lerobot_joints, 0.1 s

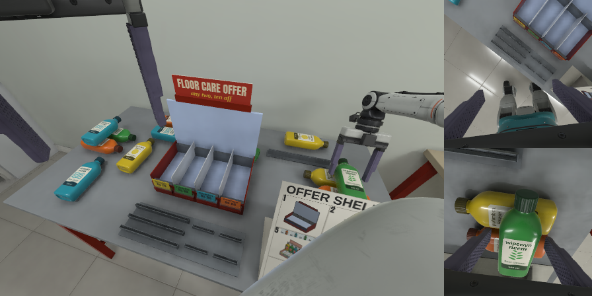R joints 93 82 -124 52 116 -91 12, 255 -638 87, -29 31 -91, -73 -68 0, 100. L joints 126 10 -84 82 124 -105 78, 372 -1 454, 0 0 -100, 0 -100 0, 128. Torso joints 396. Base. Head -30 43. Camera 142 -42 591, 63 -37 -68, -50 -87 0
{"right_j1.pos": 93.5, "right_j2.pos": 81.9, "right_j3.pos": -123.9, "right_j4.pos": 51.9, "right_j5.pos": 115.6, "right_j6.pos": -91.4, "right_j7.pos": 11.9, "right_grip.pos": 78, "left_j1.pos": 125.9, "left_j2.pos": 10.2, "left_j3.pos": -84.3, "left_j4.pos": 82.1, "left_j5.pos": 124.5, "left_j6.pos": -105.2, "left_j7.pos": 78.4, "left_grip.pos": 100, "t1.pos": 396.4, "forward.pos": 0.0, "left.pos": 0.0, "turn_left.pos": 0.0, "pan.pos": -30.0, "tilt.pos": 43.1}

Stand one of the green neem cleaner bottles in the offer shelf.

{"right_j1.pos": 92.1, "right_j2.pos": 82.6, "right_j3.pos": -124.1, "right_j4.pos": 53.8, "right_j5.pos": 116.0, "right_j6.pos": -89.4, "right_j7.pos": 12.6, "right_grip.pos": 74, "left_j1.pos": 125.9, "left_j2.pos": 10.2, "left_j3.pos": -84.3, "left_j4.pos": 82.1, "left_j5.pos": 124.5, "left_j6.pos": -105.2, "left_j7.pos": 78.4, "left_grip.pos": 100, "t1.pos": 396.4, "forward.pos": 0.0, "left.pos": 0.0, "turn_left.pos": 0.0, "pan.pos": -30.1, "tilt.pos": 43.1}
